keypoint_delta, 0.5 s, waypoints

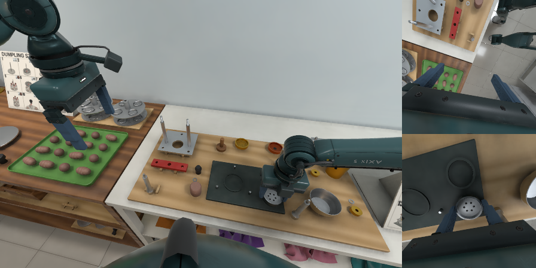R 226 497 252, 1 100 1, 98 -1 -19, 58. L -235 237 286, 0 100 1, -8 1 -100, 110. Base. Camera 539, 0 68 73, 100 0 0

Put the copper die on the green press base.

R500493501485500504515500498 L500500500 B500500500
